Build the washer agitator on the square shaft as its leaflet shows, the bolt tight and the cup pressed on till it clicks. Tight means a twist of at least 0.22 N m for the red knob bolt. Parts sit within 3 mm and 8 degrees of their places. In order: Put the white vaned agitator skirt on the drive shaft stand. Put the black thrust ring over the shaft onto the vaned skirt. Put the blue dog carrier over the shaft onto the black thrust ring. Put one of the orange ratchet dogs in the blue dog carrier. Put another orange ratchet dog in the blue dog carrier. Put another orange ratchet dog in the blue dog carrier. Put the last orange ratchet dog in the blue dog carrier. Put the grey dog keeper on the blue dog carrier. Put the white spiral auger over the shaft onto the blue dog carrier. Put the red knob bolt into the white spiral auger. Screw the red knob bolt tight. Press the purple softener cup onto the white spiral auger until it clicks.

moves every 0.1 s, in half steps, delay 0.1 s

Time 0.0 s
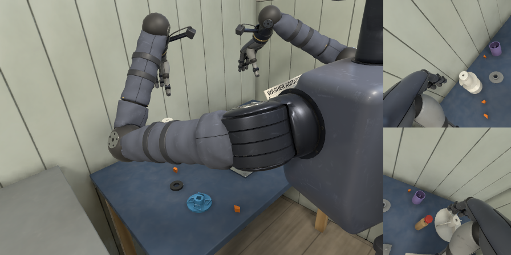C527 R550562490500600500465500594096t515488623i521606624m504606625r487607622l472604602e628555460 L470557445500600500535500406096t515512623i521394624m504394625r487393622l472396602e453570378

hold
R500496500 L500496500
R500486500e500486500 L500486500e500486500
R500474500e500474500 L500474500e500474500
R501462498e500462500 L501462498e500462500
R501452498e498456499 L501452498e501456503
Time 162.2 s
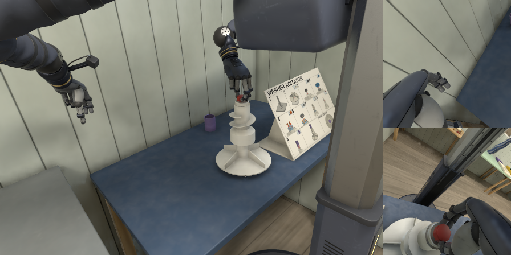C527 R537574453499600500521500402026t510522624i524563626m508563625r490541558l478540552e599499503 L408566424500600500519500402067t515495624i524412625m506412625r490460566l478461559e431494327

R510502505500540500500
hold
Ri497479492m502483491r500501499l500501499
R511502504500500497500
hold
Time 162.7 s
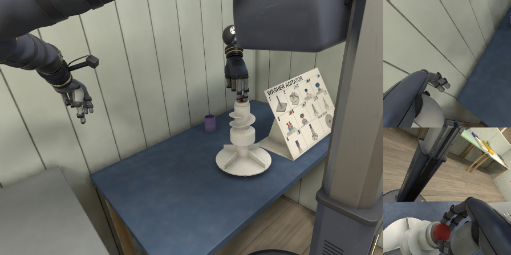C527 R536574453498600500498500400025t514523624i524564626m504560625r490542556l478542551e603499503 L408566424500600500519500402067t515495624i524412625m506412625r490460566l478461559e431494327

R515502503500502497500
R518502503502518499500
R518502503500536497500
R517502501500546497500
R517502501500550497500
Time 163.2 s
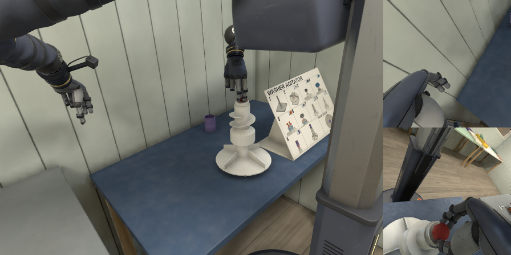C527 R536574454499600500481499402025t513523624i525564626m506561625r490543556l478542551e609498502 L408566424500600500519500402067t515495624i524412625m506412625r490460566l478461559e431494327

R517502501500552497500t511536486i495478491e546486492
R518502500500550497500
R517502499500534497500
R519502497499516496500
R519502497499504496500t505536487i496480492
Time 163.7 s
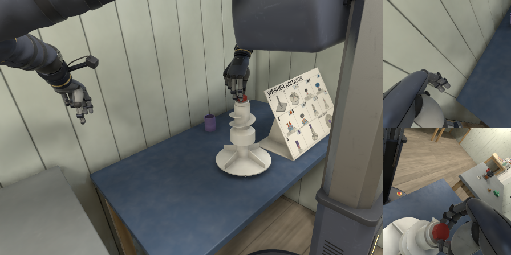C527 R536574454498600500446499416025t514523624i525564626m507562625r490543556l478542551e617497500 L408566424500600500519500402067t515495624i524412625m506412625r490460566l478461559e431494327

R517502496
hold
R517502496500516497500
R516502497500534497500
R516502497500544497500
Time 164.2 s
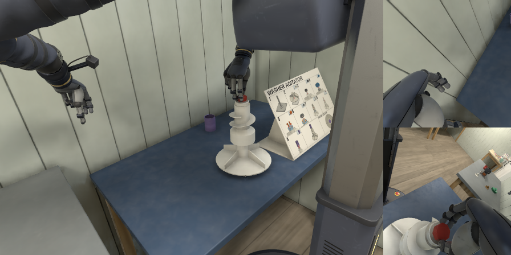C527 R536574454498600500439499421025t509524623i526564626m507563625r490543556l478542551e620496499 L408566424500600500519500402067t515495624i524412625m506412625r490460566l478461559e431494327

R514502498500548497500t512534487m498480490
R514502498499548496500
R513502497499548496500t515531488m498478489
R513500497500534497500
hold
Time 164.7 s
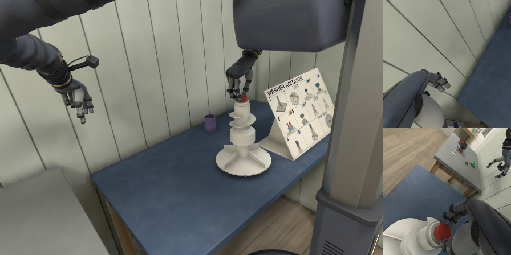C527 R536574454499600500412499452022t508527623i526564625m507564626r490543556l478542551e627498496 L408566424500600500519500402067t515495624i524412625m506412625r490460566l479461560e431494327

R513502494t515531488i494479492
hold
Rt515532487
R513502491499518496500
R515504490499538496500
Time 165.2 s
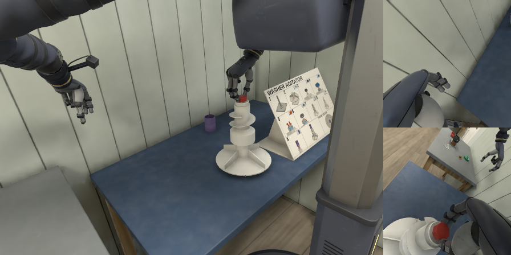C527 R536574455499600501410499456025t511525623i523566626m509564626r490543556l478542551e627499495 L408566424500600500519500402067t515495624i524412625m506412625r490460566l479461560e431494327

R515504490497550497500
R515504490499552498500t514534487
R514504488499536498500t507533487i498478492m497480490
R512504487497516497500
hold
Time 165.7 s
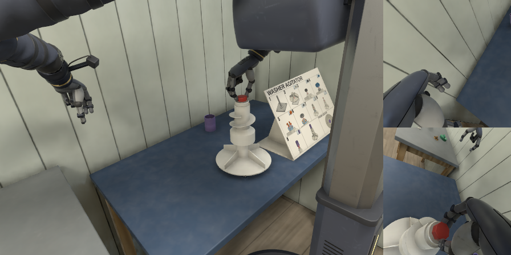C527 R536574455499600501400499490025t510525623i524566626m509564626r490543556l478542551e631504491 L408566424500600500519500402067t515495624i524412625m506412625r490460566l479461560e431494327

hold
Rt506521494i497487496m497488495
Rt501504499i499498499m499498499
Rt500499500i500501500m500501500
Rt501497500i500502500m501502500
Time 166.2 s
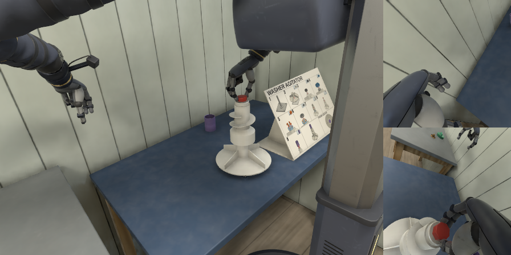C527 R537574455499600501400499492026t508525623i524567626m508565626r490543556l478542551e631505491 L408566424500600500519500402067t515495624i524412625m506412625r490460566l479461560e431494327

R509502489499500498500t501496500i500502500m501502500
R508502494t502494500i500505499m501505499r500499502l500499501
Rt504493501i499509499m499508498l501497503
Rt505496501i499506499r500499505l501498505
Ri499503500m496505498r500499504l500499503
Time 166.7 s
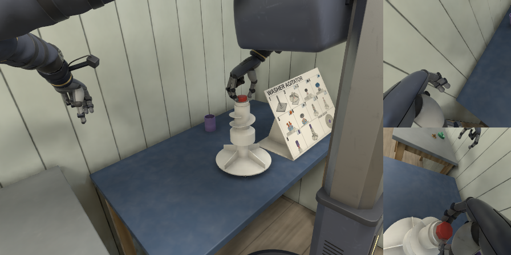C527 R538574454500600500400500492042t511518623i524575625m509575625r490542557l478540552e632505491 L408566424500600500519500402067t515495624i524412625m506412625r490460566l479461560e431494327

Ri500499500m498500500r500499507l500501504
Rm498498500l500499504
Rt501501501r500499505l501499504
Rr500500502
hold
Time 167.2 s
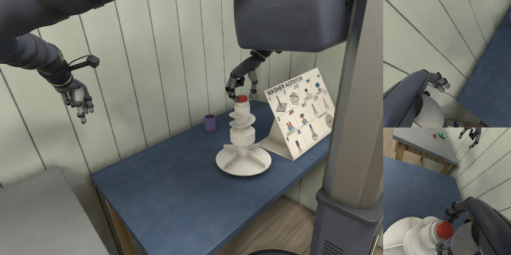C527 R538574454500600500400500492043t515518625i524575625m506576625r490540566l479539559e632505491 L408566424500600500519500402067t515495624i524412625m506412625r490460566l479461560e431494327

hold
R500500500500468500500
R499500498500436500500
R497498503500424500500
R497498500500424500500e449454538
R498498501500426500500
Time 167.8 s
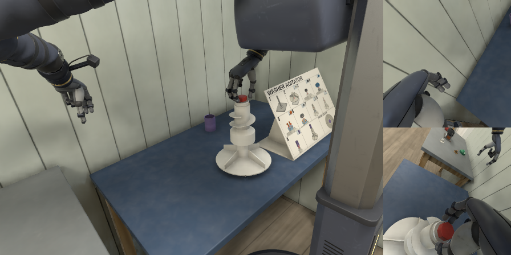C527 R538575454500600501413500450043t515519625i524575625m506576625r490541566l479539559e624497497 L408566424500600500519500402067t515495624i524412625m506412625r490460566l479461560e431494327

R498498501500422500500
R499500498499416498500
R499500498497410500500
R499500498498402501500
R499500498500398500500t500506499i500495500m500496500
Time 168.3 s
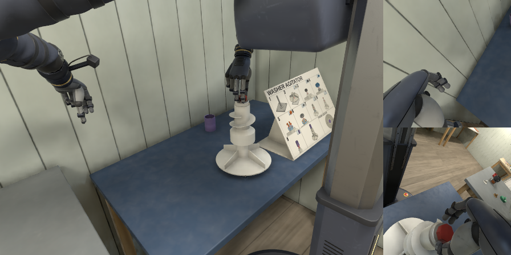C527 R538574454500600500472500404043t515519625i524575625m506576625r490541566l479539559e607495503 L408566424500600500519500402067t515495624i524412625m506412625r490460566l479461560e431493327

R499500498502396499500e396504510
R499498498502408499500t500502500i500495500m500496501
R499498498499446498500t499500500i500495500m500496500
Ri500495500m500495500
R503500497502496499500t500501500i500495500m500495500
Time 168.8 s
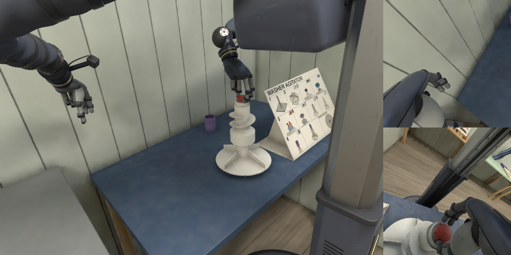C527 R537574453500600499541499409036t515519625i524569625m506570625r490541566l479539559e590496504 L408566424500600500519500402067t515495624i524412625m506412625r490460566l479461560e431494327

Ri500495500m500495500
Ri500495500m500495500
Ri500495500m500495500
R500500500500506500500i500499500m500495500
R500500500500520500500t501512498i499495499m500496499
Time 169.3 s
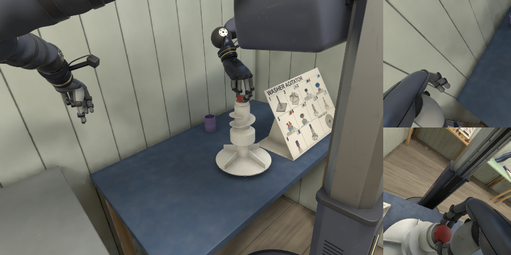C527 R538574453500600500542500409031t515518625i524563626m506564626r490541566l479539559e590496504 L408566424500600500519500402067t515495624i524412625m506412625r490460566l478461560e431494327

R500502500500532500500t502527493i498489496m500491495r500500497l500501498
R500502500500536500500t504539486i497482493m499485492l500500497
R500500500500538500500t505540485i496481492m499484491
R499500498500538500500t507540485i496481492m499481491r500500497l501500498e536496499
R497500497500538503500t509539485l501501498
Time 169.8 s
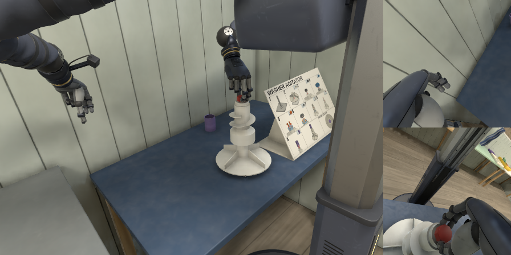C527 R538574453501600500513500401026t511522624i524561625m505563625r491540563l479539556e598496504 L408566424500600500519500402067t515495624i524412625m506412625r490460566l478461560e431494327

R497500497500538503500i496480492r499500497l501501498
R499500498500538500500r499500497l500500498
R497500500500538500500e531494497
R497500500500534500500t510539485r500501497l500500498
R497500500500520500500
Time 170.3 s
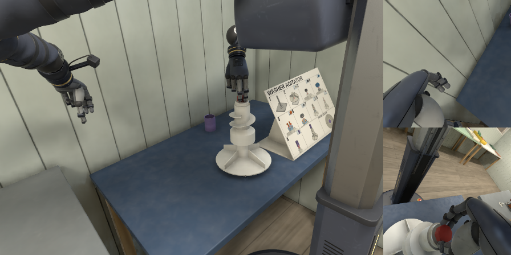C527 R537574453500600500476500403026t511522624i523562625m505563625r490540559l479540553e607495503 L409566424500600500519500402067t515495624i524412625m506412625r490460566l479461560e431493327

hold
Rt511539485r500501498l500501499
hold
R500500500501506502500
R500500500501520502500
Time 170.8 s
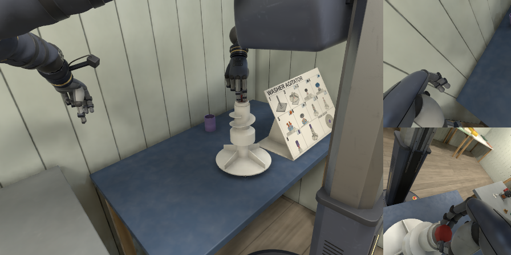C527 R537574453500600500473500404027t512521624i523562625m505563625r490542556l478541552e608495503 L408566424500600500519500402067t515495624i524412625m506412625r490460566l479461560e431493327

R498500501500532500500
R498500501500538500500
R498500501500538500500
R498500501500538500500e525492495
R500500503500540500500
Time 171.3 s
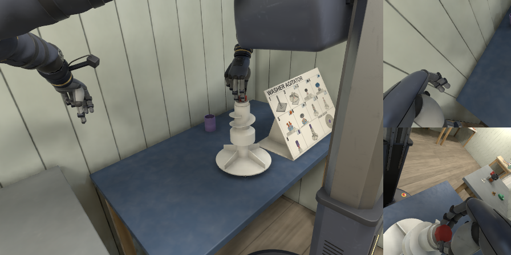C527 R537574453500600500447500415026t511522624i523562625m505563625r490542556l478541551e615494501 L408566424500600500519500402067t515495624i524412625m506412625r490460566l479461560e431493327

R500500503501540502500
R500502503501540502500t513539485r500501499l500501499
R500502503500538500500
R498502504500534500500
R500502503500522500500t516539485
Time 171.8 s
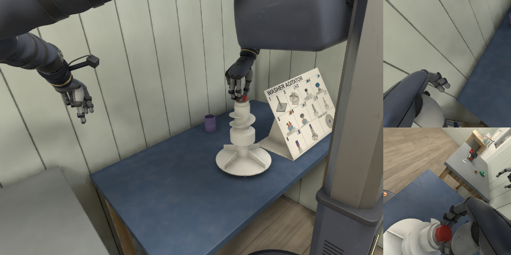C527 R537574453500600500422500438026t509522624i523561625m506564625r490543556l478542551e621495499 L408566424500600500519500402067t515495624i524412625m506412625r490460566l478461560e431493327

hold
R501502502
hold
R501502502502506499500
R501500502500520500500t517540484i497479491
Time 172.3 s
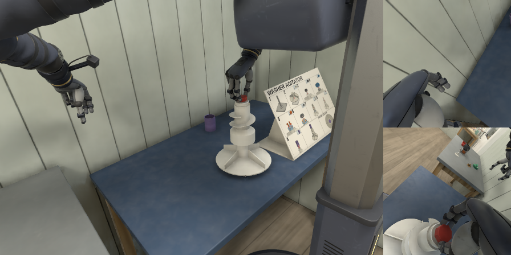C527 R537574453500600500418500443026t510522624i524562625m506563625r490543555l478542551e622495499 L408566424500600500519500402067t515495624i524412625m506412625r490460566l479461560e431493327

R503500503500532500500
R501502502500536500500
R501502502500538500500t518539485i494478491
R501500502502538499500
R501500502500538497500t520539484
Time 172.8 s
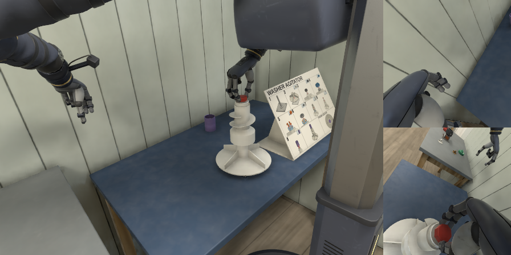C527 R536574454500600501404500473026t510522624i523563626m505562625r490543555l478542551e627500495 L408566424500600500519500402067t515495624i524412625m506412625r490460566l478461560e431493327

R501502502500540500500
R504502499500534500500
R506500492499520498500i498476490m500486493
R505500488499508498500i498474488m500489494
Rt514537485i496473488m500494497
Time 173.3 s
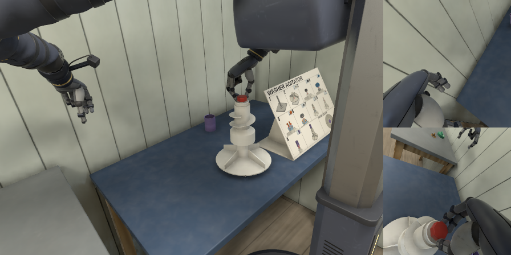C527 R536574457500600501400500492018t517525624i528565626m505550619r490543555l478542551e630503493 L408566425500600499519499402067t515495624i524412625m506412625r490460566l479461560e431493327

Rt502536485i493477491m500497498
hold
Rt502524493i490484495m500499500
R502500477t505503500i500496499m500499500
Rt508492502i503500499m500501500
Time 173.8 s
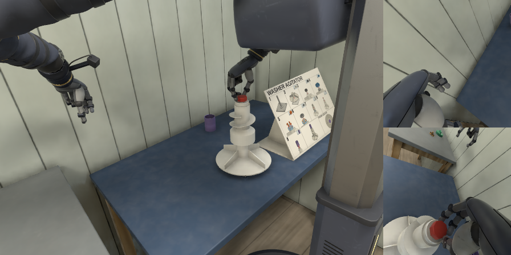C527 R536574457500600501400500493011t509531622i530565626m505548618r490543555l478542551e630503493 L408566425500600499519499402067t515495624i524412625m506412625r490460566l479461560e431493327

Rt508491501i504501499m500503500
Rt507492501i503503500m500505501
Rt504494500i501506499m500510502r500500501l500500501
Rt501489500i496514499m501520505r500499504l500498504
Rt499494500i493510499m501530507r500497505l501497504
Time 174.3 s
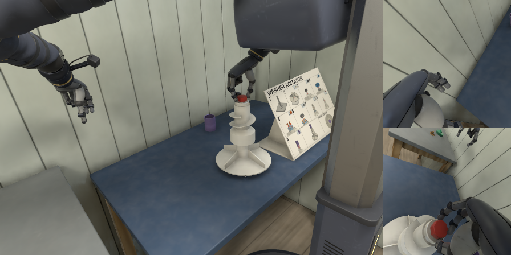C527 R537575457500600501400500493030t517518624i534572625m505552617r490542557l478542552e630503492 L409566425500600499519499402067t515495624i524412625m506412625r490460566l479461560e431493327

Rt498499501i494505500m502534508r500498506l500499503
Ri494499501m502522504r500499503l501498503
Rm501503501r500500502l501499503
Ri497499500m500493500r500500502
R503500503500490500500i498499500
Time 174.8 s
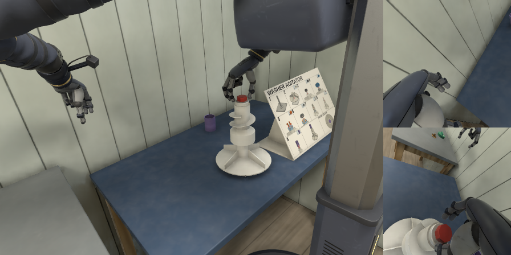C527 R537574454500600500400500491047t515517625i525577626m507579625r490540563l479538557e629504492 L408566424500600500519500402067t515495624i524412625m506412625r490460566l479461560e431493327

R502500499500462500500r500500502l500500502e487470519
R500500497500438500500r500500502
R500498500500426500500r500500502
R500498500500426500500l500501501
R501500502500426500500e443458532
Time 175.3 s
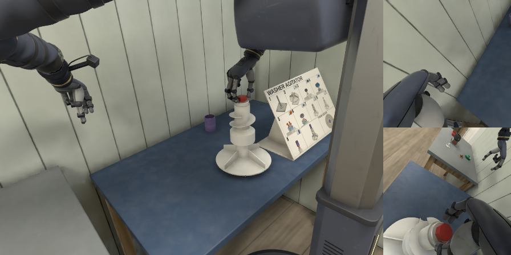C527 R537574454500600501418501443045t515517625i524576626m507577625r490540565l479539559e622494499 L408566424500600500519500402067t515495624i524412625m506412625r490460566l479461560e431493327

R501500502499424498500
R501500502499418498500
R503500497497410500500
R502498496497402500500
R502498499500396500500
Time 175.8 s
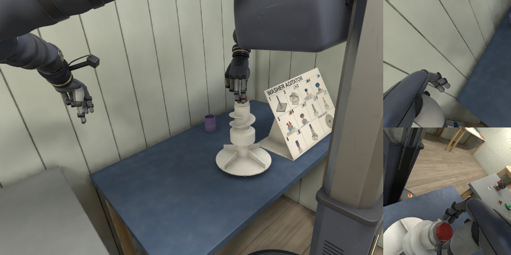C527 R538575454500600500482500402045t515517625i524576626m507577625r490540566l479539559e605492504 L408566424500600500519500402067t515495624i524412625m506412625r490460566l479461560e431494327

R502500499500394500500e397504506
R500500500502392499500t500505500i500494500m500495500
R502500499502392499500
R503500500502402499500t500505500i500494500m500495500e408494491
R503500500502442499500t500500499i500494500m500495500
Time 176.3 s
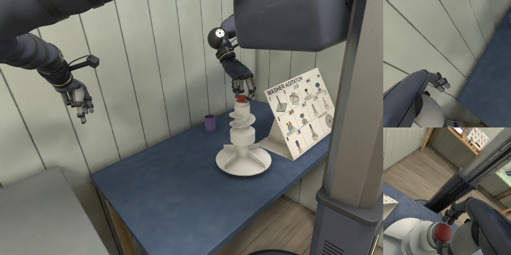C527 R538574454499600499570500428037t515520625i524571626m507572625r490540566l479539559e579493503 L408566424500600500519500402067t515495624i524412625m506412625r490460566l478461560e431493327

R503500500502478499500i500494500m500495501
Ri500494500m500495500
Ri500494500m500495500
Rt500500501i500494500m500494500
Ri500498500m500495500
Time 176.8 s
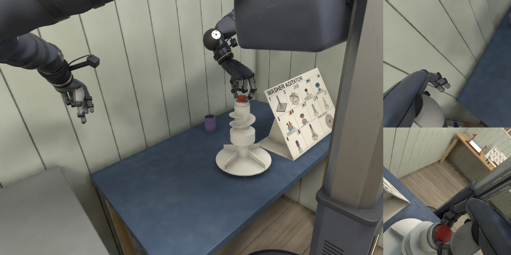C527 R538574454500600500576500435031t515518624i524563626m507565626r490540566l479539559e576492503 L409566424500600500519500402067t515495624i524412625m506412625r490460566l479461560e431494327

Rt500502500i500497499m500499499
Rt501518497i498491497m499494497r500500499l500500499
R498500501500504500500t503532491i497484494m499488494r500500497l500500497
R499500498500518500500t504539486i497480492m499483492l501500497
R499500498500532500500r500500497
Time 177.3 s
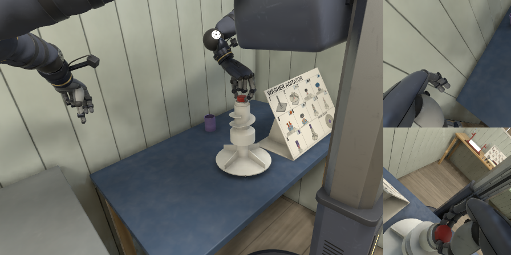C527 R538574454500600500573500431027t514521624i524562626m506564625r490540563l479539557e578492503 L408566424500600500519500402067t515495624i524412625m506412625r490460566l478461560e431494327

R497500497500538500500t505538486i496478491m499481491r500500497l501501498
R499500496500540500500l500500498
R499500496500540503500t508537486m498480491r500500497l500500498
R498500494500538503500t511538486i495480492r500500497l500500498
R495500494500524500500t514538486l500501498
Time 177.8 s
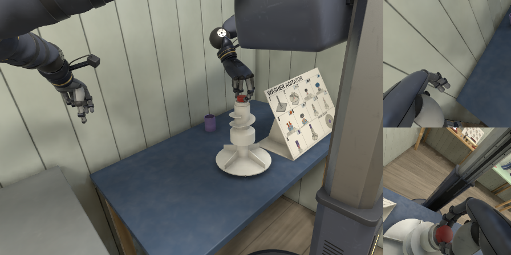C527 R539575454500600500545500411025t506522623i524559625m506564625r491540559l479540554e588493504 L409565425500600500519500402067t515495624i524412625m506412625r490460566l479461560e431494327

R493498495t517539486r500501498l500501498
Rt519539486l500501498
hold
Rt515529492i498487495m500486494
Rt504509499i500496499m500496499l500500501
Rt499499500i500501500m500501500
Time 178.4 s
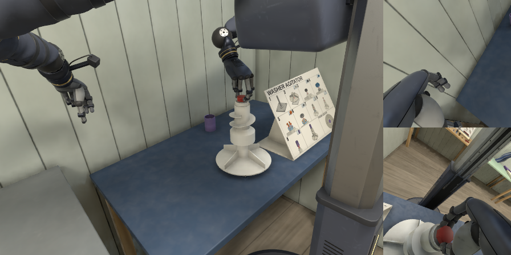C527 R539574454501600500542500409026t506521624i523559625m506564625r491541557l479541552e588493504 L409566424500600500519500402067t515495624i524412625m506412625r490460566l479461560e431494327

Rt499498500i499502500m499502500
Rt499497499i499502499m499504499
Rt500497499i499504499m500505500r500500501
Rt505492500i500516499m500512500r500499504l501498503
Rt507495501i500519499
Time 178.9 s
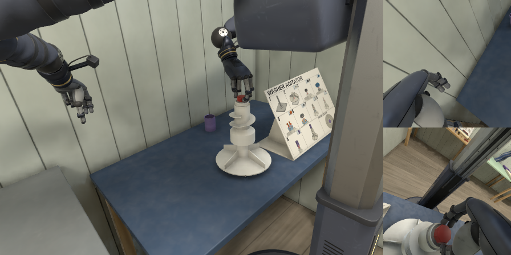C527 R538574453500600500541500409035t505517623i523565625m505569625r491541558l478541553e588494504 L408566424500600500519500402067t515495624i524412625m506412625r490460566l479461560e431494327

Rt508498501i500513500m501508500l500499502
Rt505502501i500503500r499500502l500500502
Rt503502500r499500502l500500502
hold
Rt501501500i501499500r500500502l500500502
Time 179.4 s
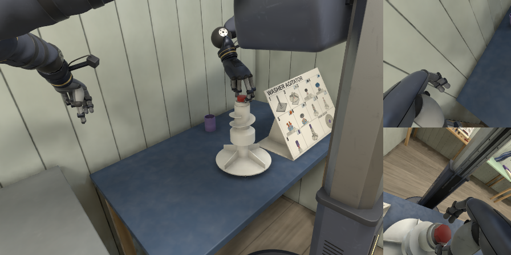C527 R538574453500600500541500409049t514515624i523579625m507579625r490540563l479539557e588494504 L408566424500600500519500402067t515495624i524412625m506412625r490460566l479461560e431494327

Rr500500502
Rr500500502l500500502
R500496500r500500502
R500478500e501480504
R498454501500504500500
R497426508500520500500
R494410521500538500500t500499500i500501500m500501500
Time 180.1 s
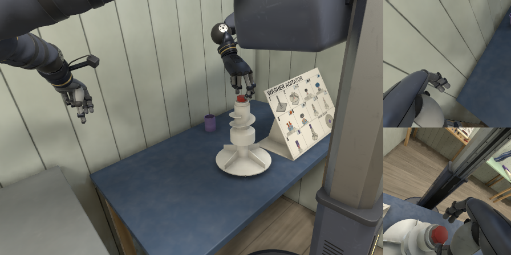C527 R538568454500600500539500408049t515515624i524579625m507579625r490540566l478539559e591488505 L408566424500600500519500402067t515495624i524412625m506412625r490460566l479461560e431493327

R486410546500552500500
R479420565498558501500t500498500i500502500m500502500e564460498
R473440576498560501500m500501500e554466496
R469460581500560500500t501498500m500501500e543476495
R469474584500560500500
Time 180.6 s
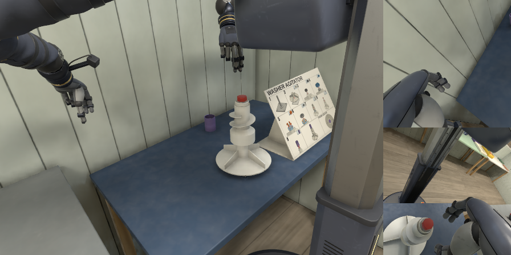C527 R532547468500600500490500400052t514514624i524580625m507580625r490540566l478539559e606479505 L409566424500600500519500402067t515495624i524412625m506412625r490460566l479461560e431494327

R469484584500560500500t500498500i500501500m500501500
R471496583500560500500t500499500
R474506580502560499500t500498500i500502500m500502500
R477514580502560499500e513500497
R475520579501560502500t500498500i500502500m500502500e509498498
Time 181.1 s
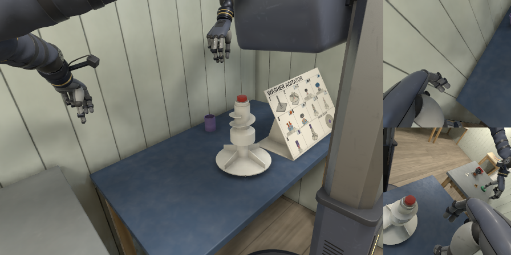C527 R524545490501600500439500421055t515512624i524582625m507582625r490540566l478539559e612479504 L408566424500600500519500402067t515495624i524412625m506412625r490460566l479461560e431494327

R477528575501560502500e509498498
R479534571501560502500i500502500m500502500
R480540567503560500500t500499500
R479546562503560500500t500498500
R480550557501560502500
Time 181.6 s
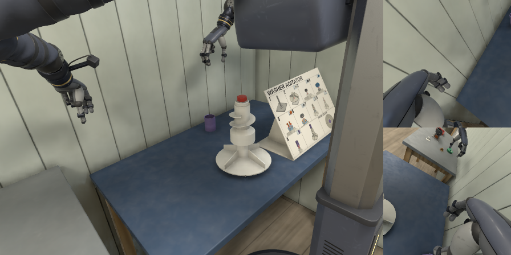C527 R518554510500600500406500466059t515510624i524584625m507584625r490540566l478539559e612480504 L408566424500600500519500402067t515495624i524412625m506412625r490460566l479461560e431493327

R482554552500560500500i500501500m500501500e474496506
R483560548500558500500e468492506
R484562546503556500500t500499500i500502500m500502500e461504507
R487566537503554500500e469530503
R486570533503554500500t500499500e483566496
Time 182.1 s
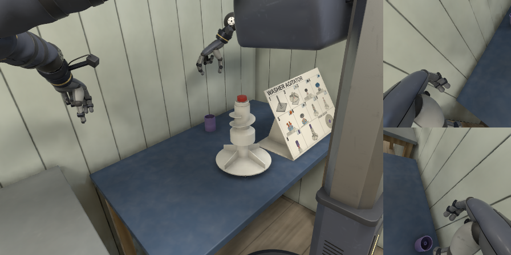C527 R513571524500600499403501523063t515508624i524586625m507586625r490540566l478539559e604482505 L408566424500600500519500402067t515495624i524412625m506412625r490460566l479461560e431494327

R486574533501558502500t500498500i500501500m500501500
R489584533501560502500
R488588529503560500500i500501500m500501500
R488594523502560499500
R488600520502560499500t500499500i500502500m500502500
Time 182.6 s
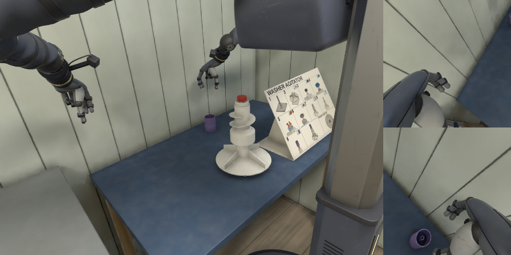C527 R510590532500600499425501566066t515507624i524587625m507587625r490540566l478539559e596504501 L408566424500600500519500402067t515495624i524412625m506412625r490460566l479461560e431493327

R491604518503560500500m500501500e435582464
R495602512503552500500t500498500m500502500
R497592505503542500500
R500578497502528499500t500499500
R499560496
